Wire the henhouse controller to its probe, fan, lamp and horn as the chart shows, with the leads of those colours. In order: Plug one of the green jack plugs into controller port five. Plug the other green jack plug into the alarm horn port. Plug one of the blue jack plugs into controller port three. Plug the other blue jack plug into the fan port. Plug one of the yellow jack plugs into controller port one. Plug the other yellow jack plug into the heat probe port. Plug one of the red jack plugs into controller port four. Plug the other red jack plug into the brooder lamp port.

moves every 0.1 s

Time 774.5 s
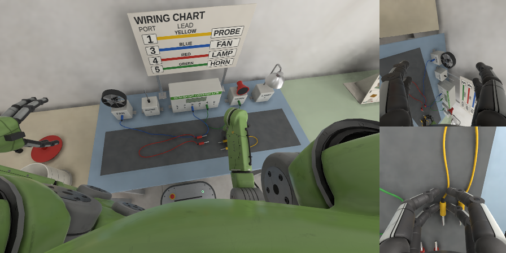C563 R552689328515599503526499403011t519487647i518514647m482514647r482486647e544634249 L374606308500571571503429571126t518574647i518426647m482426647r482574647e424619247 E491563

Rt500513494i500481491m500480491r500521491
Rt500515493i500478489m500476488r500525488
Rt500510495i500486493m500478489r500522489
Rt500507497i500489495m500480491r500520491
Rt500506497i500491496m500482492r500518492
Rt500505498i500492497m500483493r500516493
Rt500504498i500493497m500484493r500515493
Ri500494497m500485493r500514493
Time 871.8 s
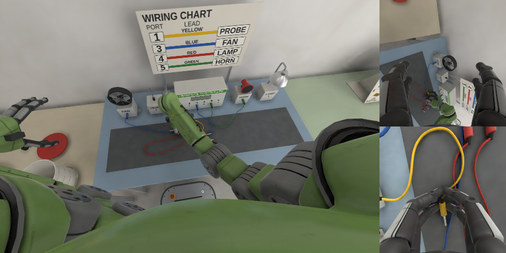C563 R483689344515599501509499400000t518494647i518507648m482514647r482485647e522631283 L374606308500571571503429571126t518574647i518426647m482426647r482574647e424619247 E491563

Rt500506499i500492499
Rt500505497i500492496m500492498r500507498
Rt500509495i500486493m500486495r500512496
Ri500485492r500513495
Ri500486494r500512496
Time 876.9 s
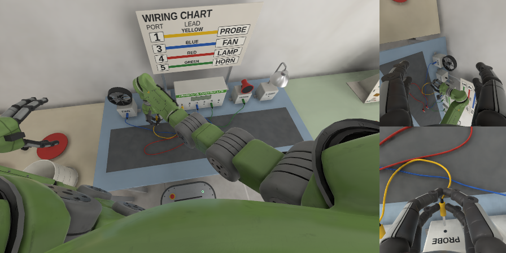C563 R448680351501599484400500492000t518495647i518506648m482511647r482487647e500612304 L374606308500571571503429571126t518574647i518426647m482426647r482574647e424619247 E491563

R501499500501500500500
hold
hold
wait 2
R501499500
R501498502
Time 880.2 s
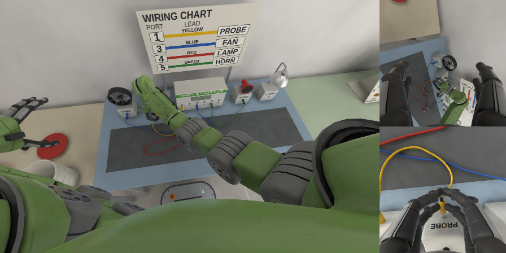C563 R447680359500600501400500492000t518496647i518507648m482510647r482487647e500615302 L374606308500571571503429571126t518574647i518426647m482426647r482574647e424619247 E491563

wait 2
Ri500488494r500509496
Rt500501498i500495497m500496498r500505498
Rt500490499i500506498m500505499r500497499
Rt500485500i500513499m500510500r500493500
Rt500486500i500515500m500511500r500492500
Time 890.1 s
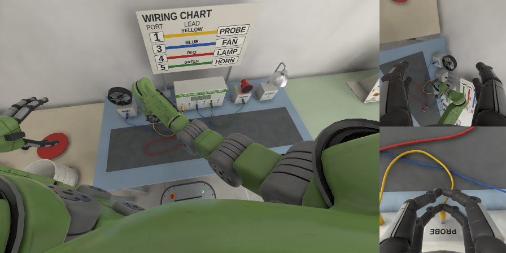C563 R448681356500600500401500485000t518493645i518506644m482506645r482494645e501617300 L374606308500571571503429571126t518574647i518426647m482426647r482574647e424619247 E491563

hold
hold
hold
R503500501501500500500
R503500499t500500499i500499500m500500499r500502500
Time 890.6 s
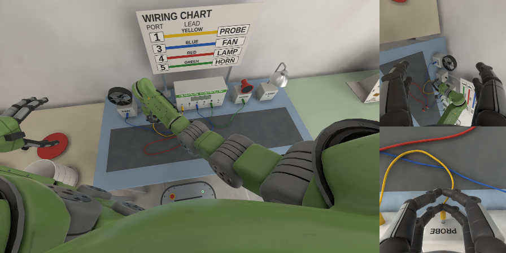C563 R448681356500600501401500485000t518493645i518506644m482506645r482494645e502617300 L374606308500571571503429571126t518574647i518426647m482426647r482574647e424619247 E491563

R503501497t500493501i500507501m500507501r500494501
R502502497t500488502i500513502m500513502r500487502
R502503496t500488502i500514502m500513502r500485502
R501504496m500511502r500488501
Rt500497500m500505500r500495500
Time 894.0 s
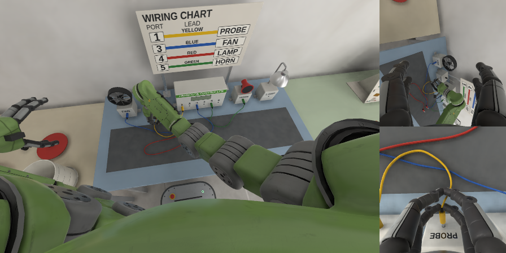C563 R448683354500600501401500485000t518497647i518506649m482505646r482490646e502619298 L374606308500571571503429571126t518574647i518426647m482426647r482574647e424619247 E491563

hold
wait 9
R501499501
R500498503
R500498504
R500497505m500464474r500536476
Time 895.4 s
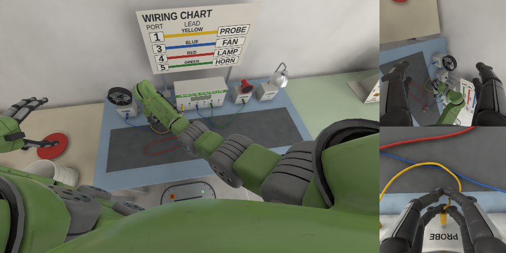C563 R448683355501600500401501485000t518497647i518506649m482504646r482496644e502618299 L374606308500571571503429571126t518574647i518426647m482426647r482574647e424619247 E491563

R499495506r500531479
R499495507m500463472
R499495509
R499495510r500532478
R499494511
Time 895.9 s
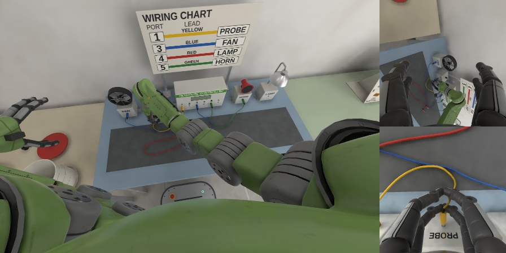C563 R448684357501600500401501485000t518497647i518506649m482504647r482495644e501616301 L374606308500571571503429571126t518574647i518426647m482426647r482574647e424619248 E491563

R499494512
R498493513
R498493512
R498493511
R498494510
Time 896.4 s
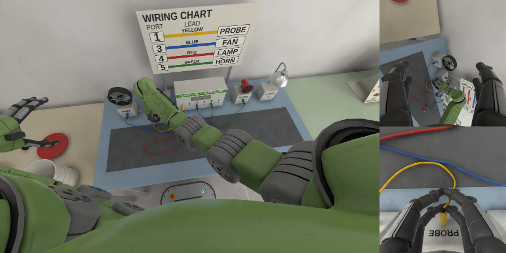C563 R448684359501600499401501485000t518497647i518506649m482504647r482495644e500614303 L374606308500571571503429571126t518574647i518426647m482426647r482574647e424619247 E491563

hold
hold
hold
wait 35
R500495502t500528481i500458469m500465474r500531479
R500496499t500516489i500472481m500478485r500519489
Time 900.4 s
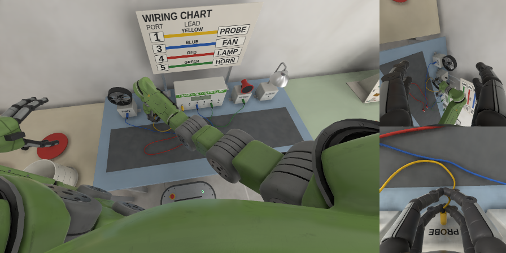C563 R448684359501600500401501485000t518497647i518506649m482504647r482495644e500614303 L374606308500571571503429571126t518574647i518426647m482426647r482574647e424619247 E491563

R500496499t500495497i500498494m500501496r500498499
R501495499t500484499i500513498m500515500r500486502
R501493499t500485500i500514499r500485502
R501492499m500515502r500486503
R501496498r500493501
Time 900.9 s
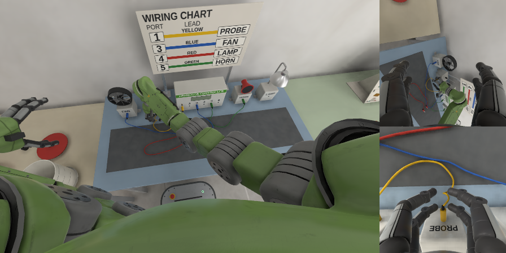C563 R448682359500600501401500485021t518481646i518518646m482519647r482481647e501615301 L374606308500571571503429571126t518574647i518426647m482426647r482574647e424619247 E491563

Rm500502500r500498500
hold
Rt500502500i500498500m500497500r500503500
Rt500505500i500496500m500495500r500504500
Rm500495500r500504500
Rt500505500i500496500m500495500r500505500
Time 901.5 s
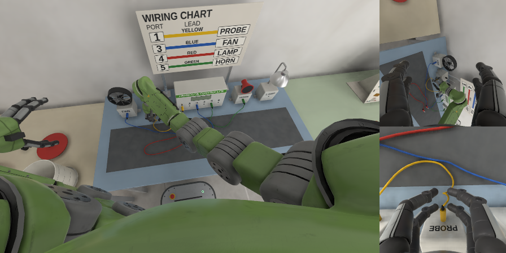C563 R448682358500600501401500485015t518485646i518516646m482516647r482483646e501615301 L374606308500571571503429571126t518574647i518426647m482426647r482574647e424619247 E491563

Rt500505500i500496500m500495500r500504500
Ri500496500m500495500r500504500
Rt500504500i500496500m500495500r500505500
Rt500504500i500496500m500495500
Rt500504500i500496500m500495500r500505500
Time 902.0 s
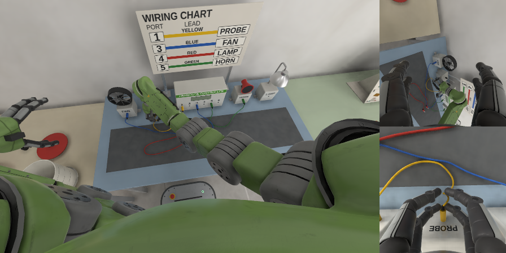C563 R448682358500600501401500485004t518491646i518511646m482510647r482489647e501615301 L374606308500571571503429571126t518574647i518426647m482426647r482574647e424619247 E491563

Rt500504500i500496500m500499500r500501500
Rt500504500i500496500r500500499
Rt500504500i500496500m500500499r500500499
Rt500505500i500495500
Rt500505500i500494500
Ri500493499
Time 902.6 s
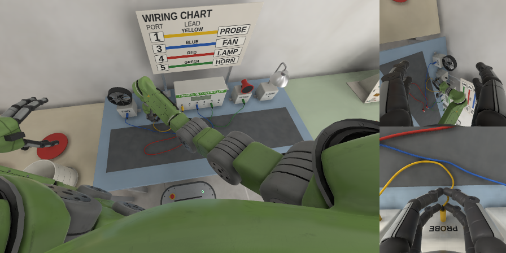C563 R448682358500600501401500485000t518495648i518508648m482511647r482489646e501615301 L374606308500571571503429571126t518574647i518426647m482426647r482574647e424619247 E491563

Rt500503498i500496498m500498499r500501500
R501498499t500511495i500485493m500487495r500511496
Rt500520489i500472484m500475487r500524488
R501498498t500528482i500461473m500464477r500535478
Rt500529480i500459470m500463474r500536475
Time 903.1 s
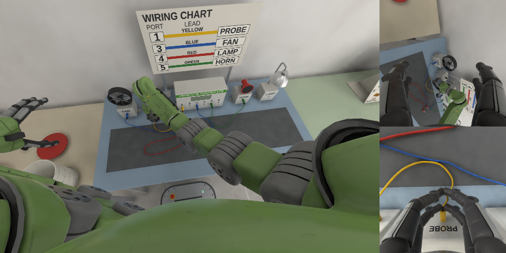C563 R448682358500600501401500485000t518498647i518507648m482508646r482491646e501615301 L374606308500571571503429571126t518574647i518426647m482426647r482574647e425619247 E491563

R502498498t500528481
R502498497m500464475r500536476
R501498496
R501498495
hold
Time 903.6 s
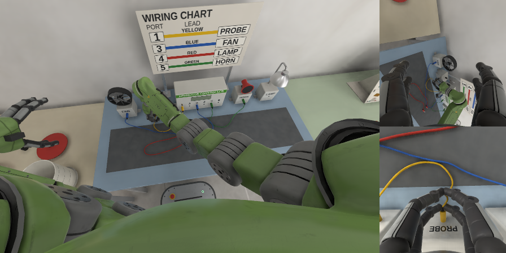C563 R448682357500600501401500485000t518498647i518507648m482508646r482491646e501616300 L374606308500571571503429571126t518574647i518426647m482426647r482574647e425618246 E491563

hold
hold
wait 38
R501498497t500527482i500460471m500465476r500535477
R501497498t500516489i500472482m500476485r500524486
R504489495t500496497i500495494m500497496r500504496
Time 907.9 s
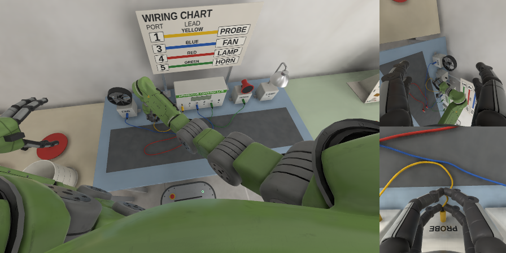C563 R448682358500600501401500485000t518498647i518507648m482508646r482491646e501616300 L374606308500571571503429571126t518574647i518426647m482426647r482574647e425618246 E491563

R507480491t500484500i500511499m500511501r500490501
R513477488501506501500t500484500i500514500m500512500r500487501
R518480486501511500500r500485503
R522488486500515500500t500495501i500507501m500506501r500493502
R522492488500516500500r500498500
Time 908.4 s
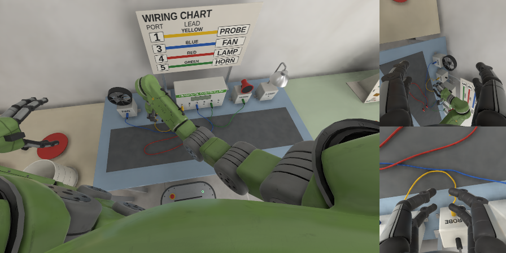C563 R455673353499600503400499500023t518480647i518519647m482520647r482479647e506622296 L374606308500571571503429571126t518574647i518426647m482426647r482574647e424619247 E491563

R524496488499517499500
R525497488499518499500r500501500
R525497488499518500500m500499500
R526498488499519500500
R527499488498519500500
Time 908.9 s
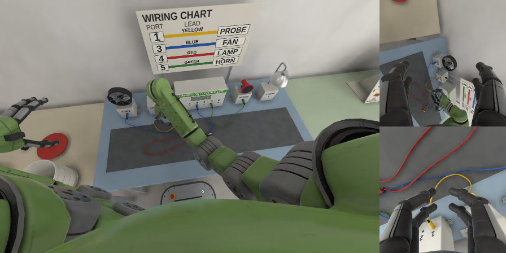C563 R468671347500600502405499532023t518480647i518520647m482520647r482480647e515628289 L374606308500571571503429571126t518574647i518426647m482426647r482574647e424619247 E491563

R529500489498519500500
R529501489498519500500
R528503489498519500500
R528503490497519500500
R528504491497519501500
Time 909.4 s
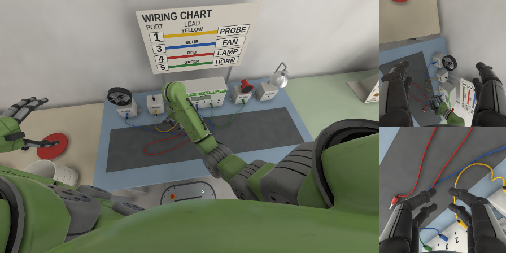C563 R482672342499600498422500562023t518480647i518520647m482520647r482480647e524633283 L374606308500571571503429571126t518574647i518426647m482426647r482574647e424619247 E491563

R528504491498519502500
R529505490498518502500
R529506490497518502500
R528506491497518502500
R527505492498517502500
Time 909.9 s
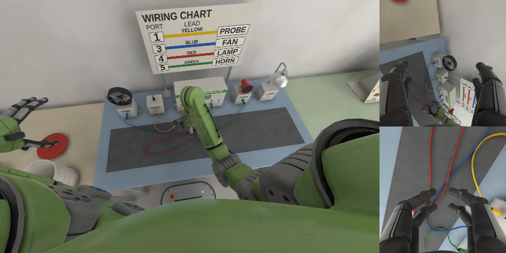C563 R496675337493600496446500584023t518480647i518520647m482520647r482480647e533638276 L374606308500571571503429571126t518574647i518426647m482426647r482574647e424619247 E491563

R526505493498516503500
R526506494498515503500
R526507495499515503500
R525509496499514503500
R523510496499512503500
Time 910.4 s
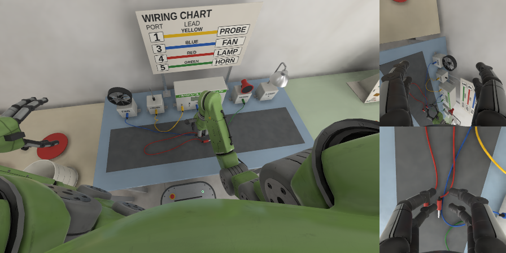C563 R509679335486599496470500596023t518480647i518520647m482520647r482480647e539641269 L374606308500571571503429571126t518574647i518426647m482426647r482574647e424619247 E491563

R515507497499507501500
Re503496495
hold
hold
hold
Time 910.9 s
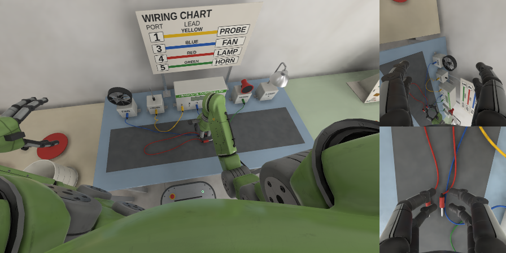C563 R511680335486599496474501597023t518480647i518520647m482520647r482480647e541641267 L374606308500571571503429571126t518574647i518426647m482426647r482574647e424619247 E491563

R501503499500500501500
R502507498
R502510498500501502500
R501511498500501502500
R501511498
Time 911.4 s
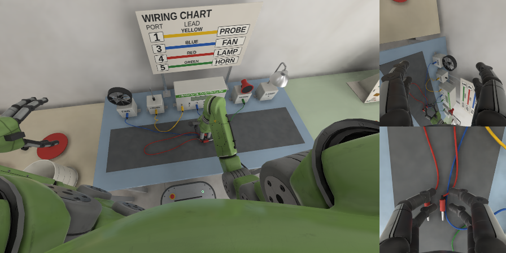C563 R511685334483598495475500597023t518480647i518520647m482520647r482480647e541642265 L374606308500571571503429571126t518574647i518426647m482426647r482574647e424619247 E491563

R501511498
R501510499
R501508499
R501504499
hold
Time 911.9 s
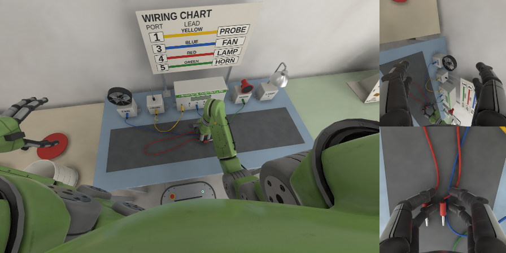C563 R511689334483598495475500597023t518480647i518520647m482520647r482480647e542643264 L374606308500571571503429571126t518574647i518426647m482426647r482574647e424619247 E491563

hold
R501501499
hold
R501501500
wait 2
R501499499m500501500
hold
R501498500
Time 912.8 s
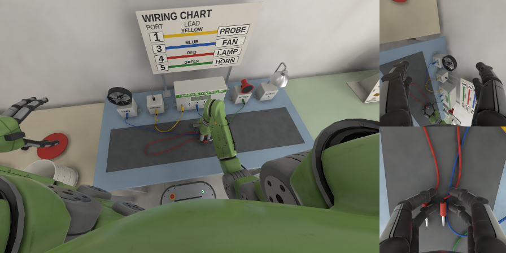C563 R511689334483598495475500597023t518480647i518520647m482520647r482480647e542643264 L374606308500571571503429571126t518574647i518426647m482426647r482574647e424619247 E491563

hold
R501499499
hold
hold
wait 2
Rt500504500i500497500m500497500r500503500
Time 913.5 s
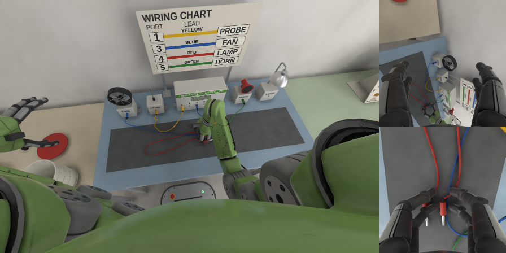C563 R511689334483598495475500597023t518480647i518520647m482520647r482480647e542643264 L374606308500571571503429571126t518574647i518426647m482426647r482574647e424619247 E491563

Rt500506500i500495500m500495500r500505500
Rt500506500i500495500m500495500r500505500
Rt500506500i500495500m500495500r500506500
Rt500506500i500495500m500495500r500506500
Rt500506500i500495500m500495500r500506500
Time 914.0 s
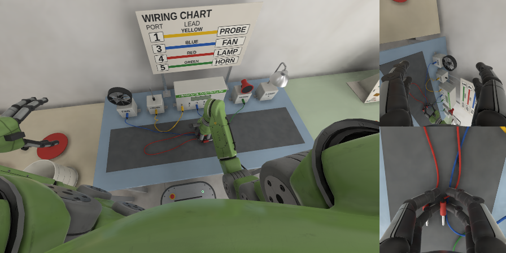C563 R511689334483598495475500597007t518490647i518513647m482514647r482487647e542643264 L374606308500571571503429571126t518574647i518426647m482426647r482574647e424619247 E491563

Rt500506500i500495500m500498500r500501500
Rt500506500i500495500m500500499
Rt500506500i500495500m500500499
Rt500506500i500494500r500501499
Rt500505499i500493499
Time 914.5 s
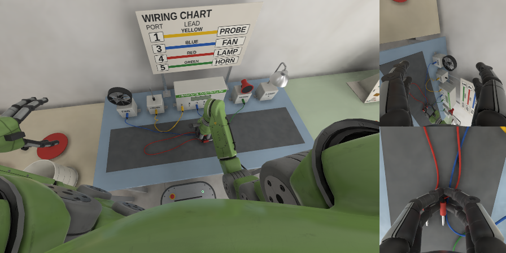C563 R511689334483598495475500597000t518496648i518509648m482514647r482487647e542643264 L374606308500571571503429571126t518574647i518426647m482426647r482574647e424619247 E491563

Ri500492499
Rt500505498i500494498m500498500r500503499
Rt500509496i500489495m500493498r500508497
Rt500511495i500486493m500489496r500512496
R501498499i500486493r500511496
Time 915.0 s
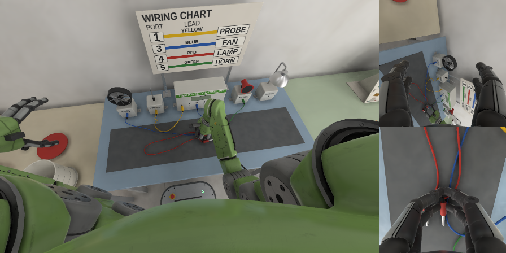C563 R511689334483598495475500597000t518497648i518508648m482513647r482489647e542643264 L374606308500571571503429571126t518574647i518426647m482426647r482574647e424619247 E491563

R501497499r500511496
R500495499t500510495i500486493
R500493499
R501491499
R501490499
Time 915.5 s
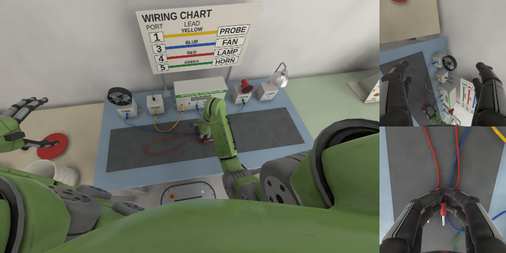C563 R511685334483598496475500597000t518498648i518508648m482513647r482489647e542642264 L374606308500571571503429571126t518574647i518426647m482426647r482574647e424619247 E491563

R500489500
R499488501
R499487502
R500492501
hold
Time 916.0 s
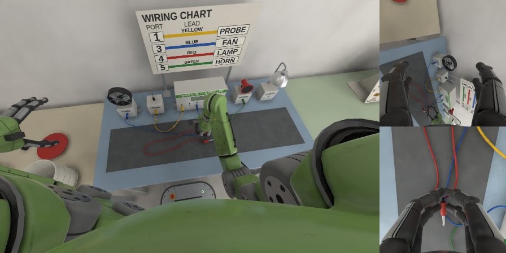C563 R511680334483598495475500597000t518498648i518508648m482513647r482489647e541642266 L374606308500571571503429571126t518574647i518426647m482426647r482574647e424619247 E491563

hold
hold
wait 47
R502497503500497500500
R503496507500493500500
R504496510501490499500
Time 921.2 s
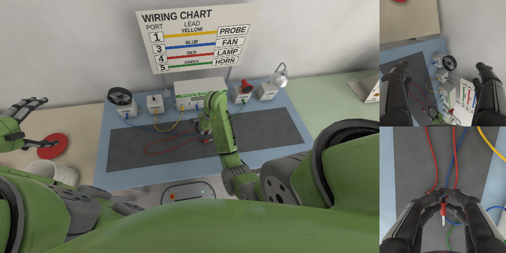C563 R512680337484598494469500595000t518498648i518508648m482513647r482489647e541641268 L374606308500571571503429571126t518574647i518426647m482426647r482574647e424619247 E491563

R504496510501488498500
R504496510502487498500
R504496510502486499500
R505497510501485498500
R506497510501484498500
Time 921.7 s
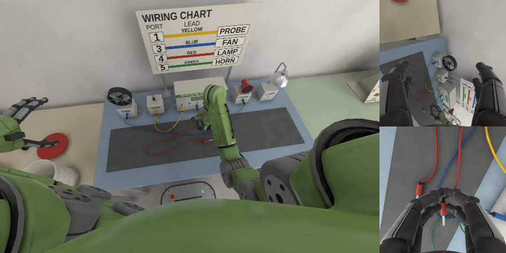C563 R514678342489599493446500584000t518498648i518508648m482513647r482489647e539639274 L374606308500571571503429571126t518574647i518426647m482426647r482574647e424619247 E491563

R506497510502483498500
R506498510502483498500
R505498510502483498500
R505499510502482498500
R505499510502481498500
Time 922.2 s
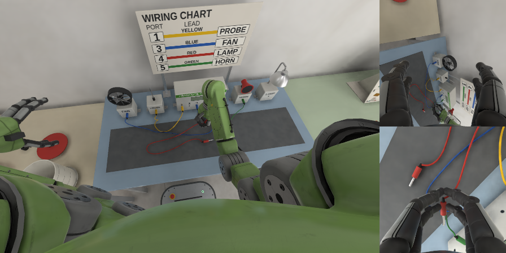C563 R516678348494600493422500563000t518498648i518508648m482513647r482489647e538636280 L374606308500571571503429571126t518574647i518426647m482426647r482574647e424619247 E491563

R505499510501481498500
R505499510500482499500
R505500510499482500500
R505500509498482501500
R505499509498482501500
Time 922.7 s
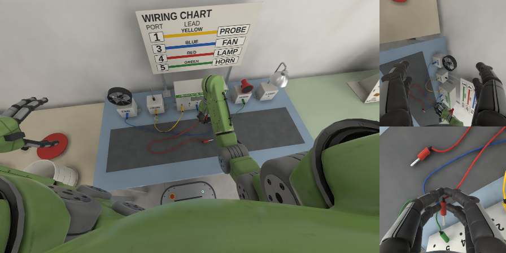C563 R519678353497599490406501534000t518498648i518508648m482513647r482489646e537633286 L374606308500571571503429571126t518574647i518426647m482426647r482574647e424619247 E491563

R505501508498482500500
R504501509499482500500
R503501509499483501500
R503500508498484501500
R503500507498485500500
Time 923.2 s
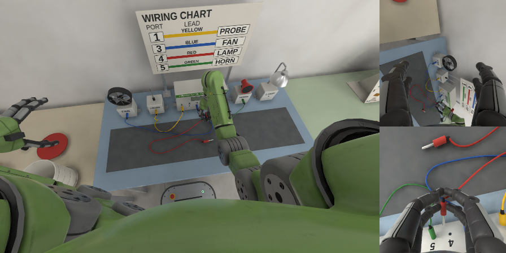C563 R520678358500599486400501504000t518498648i518508648m482513647r482489646e536629292 L374606308500571571503429571126t518574647i518426647m482426647r482574647e424619247 E491563

R503500507499486500500
R502501507499487500500
R502501508499489501500
R502501509499492501500e499492511
R502501510500496500500
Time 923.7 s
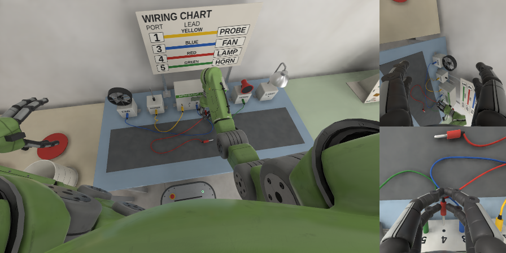C563 R521680363503599484401500484000t518498648i518508648m482513647r482489646e535626297 L374607308500571571503429571126t518574647i518426647m482426647r482574647e424619247 E491563

R501502507
hold
hold
hold
hold
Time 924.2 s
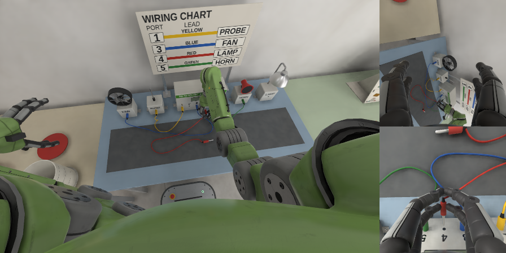C563 R521680364503599484401500484000t518498648i518508648m482513647r482489646e535626299 L374607308500571571503429571126t518574647i518426647m482426647r482574647e424619247 E491563

hold
hold
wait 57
R500499500500499500500
R500499501
R500499502499498500500
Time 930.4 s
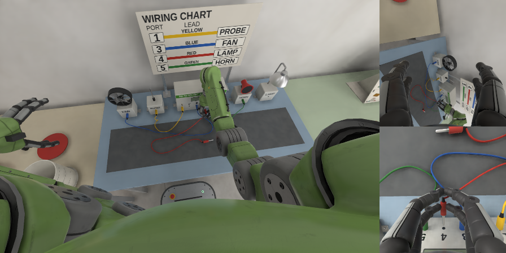C563 R521680365503599484401500483000t518498648i518508648m482513647r482489646e535625299 L374607308500571571503429571126t518574647i518426647m482426647r482574647e424619247 E491563

R500499503
R500500503
R500500503
R500499503
R500499503
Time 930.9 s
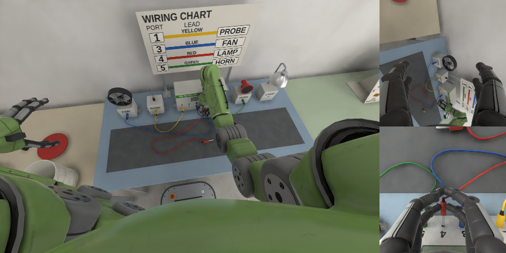C563 R520680367503598483402500482000t518498648i518508648m482513647r482489646e534624301 L374607308500571571503429571126t518574647i518426647m482426647r482574647e424619247 E491563

R500500504
R500500504
R500500504502500501500
R500500503505500501500
R500500502507500501500
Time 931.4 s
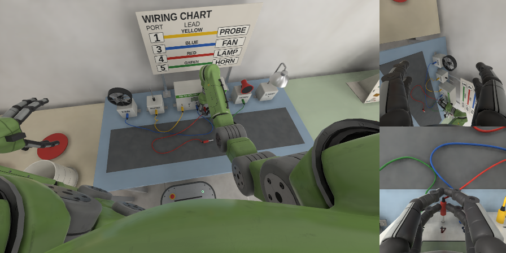C563 R520681369503599487402500482000t518498648i518508648m482513647r482489646e534624302 L374607308500571571503429571126t518574647i518426647m482426647r482574647e424619246 E491563

R500500502508500501500
R500500503509500502500
R500501503509500502500i500486494r500509497
R500502502507500501500t500509496i500487495m500495498r500505498
R500502502504500501500
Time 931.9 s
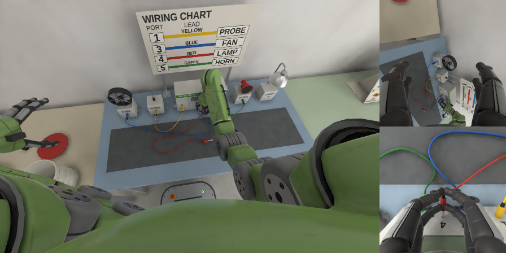C563 R519681371500600501402500482000t518498648i518509648m482509645r482492646e535629296 L374607308500571571503429571126t518574647i518426647m482426647r482574647e424619247 E491563

hold
Ri500487494
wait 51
R501500500500500500500
hold
hold
hold
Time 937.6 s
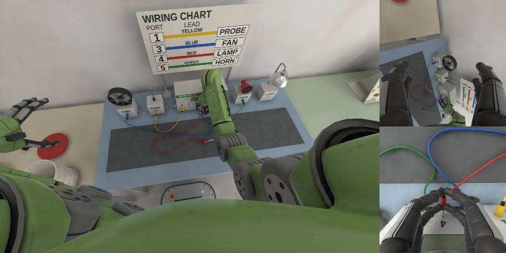C563 R519681371500600502402500483000t518498648i518509648m482509645r482492646e535629296 L374607308500571571503429571126t518574647i518426647m482426647r482574647e424619247 E491563

R501500499
hold
hold
hold
R501499499
hold
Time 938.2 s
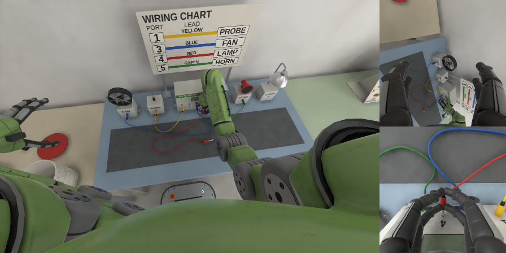C563 R520680371500600502402500483000t518498648i518509648m482509645r482492646e536629295 L374607308500571571503429571126t518574647i518426647m482426647r482574647e424619247 E491563

hold
hold
hold
Rt500505497i500490495m500498499r500503498
Rt500494499i500500498m500504501r500496500
Rt500485499i500509499m500509502r500490501
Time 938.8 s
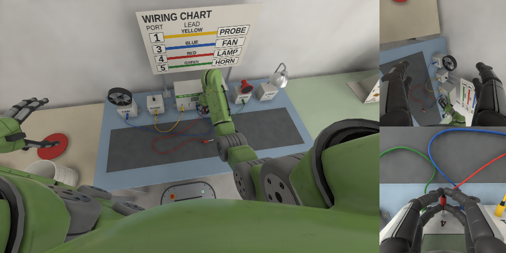C563 R520680371500600502402500483000t518494647i518508647m482511645r482491645e536629295 L374607308500571571503429571126t518574647i518426647m482426647r482574647e424619247 E491563

Rt500484499i500511499m500510501r500488501
Rm500509501r500491501
Ri500506500m500504500
hold
hold
R501502496
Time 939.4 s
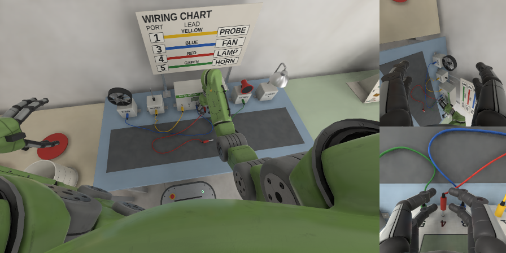C563 R520680371500600502402500482023t518480646i518520647m482520646r482480646e536629295 L374607308500571571503429571126t518574647i518426647m482426647r482574647e424619247 E491563

R501505492
R501506488500501500500
R502505486
R503504487500501500500
R503504489
